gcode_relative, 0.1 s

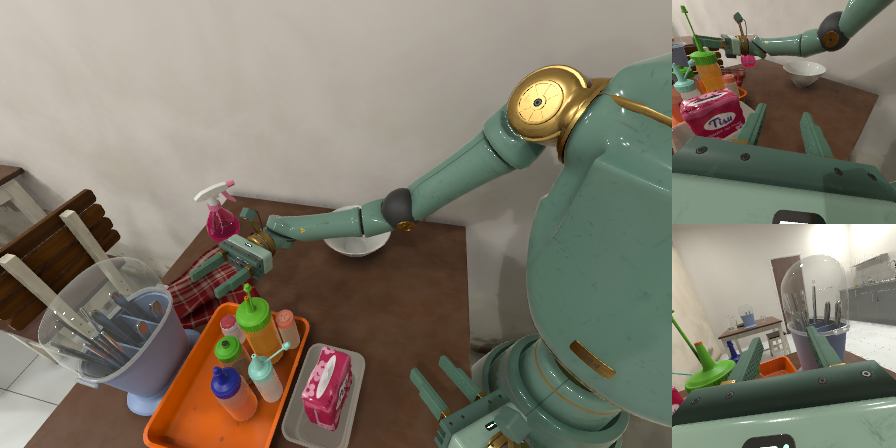R 620 -453 191, 88 44 17, 45 -89 0, 62. L 356 -115 154, -5 -98 -21, -97 9 -20, 48. Camera 565 0 674, -33 -65 -68, -87 50 -6

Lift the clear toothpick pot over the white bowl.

T1 G91 G1 X-6.1 Y-0.2 Z-22.4 A-3.2 B5.8 C1.3 S61.5
